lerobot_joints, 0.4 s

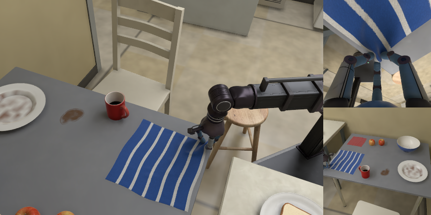R joints 17 83 83 0 -90 104, 629 -178 15, 0 0 -100, -51 -86 0, 19, tips 0 -16 147, 15 9 146, -15 9 147. Torso joints 511. Camera 1090 312 897, -31 -60 -73, -91 41 5
{"j1.pos": 17.1, "j2.pos": 82.9, "j3.pos": 82.9, "j4.pos": -0.2, "j5.pos": -90.1, "j6.pos": 103.7, "grip.pos": 13, "thumb_x.pos": 0.0, "thumb_y.pos": -16.3, "thumb_z.pos": 146.7, "index_x.pos": 15.4, "index_y.pos": 9.5, "index_z.pos": 146.3, "middle_x.pos": -15.4, "middle_y.pos": 9.0, "middle_z.pos": 146.7, "t1.pos": 510.8}

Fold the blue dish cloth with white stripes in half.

{"j1.pos": 17.0, "j2.pos": 84.8, "j3.pos": 84.8, "j4.pos": -0.1, "j5.pos": -90.1, "j6.pos": 103.8, "grip.pos": 4, "thumb_x.pos": 0.0, "thumb_y.pos": -8.2, "thumb_z.pos": 146.7, "index_x.pos": 10.2, "index_y.pos": 6.0, "index_z.pos": 147.2, "middle_x.pos": -8.4, "middle_y.pos": 4.8, "middle_z.pos": 146.7, "t1.pos": 510.7}
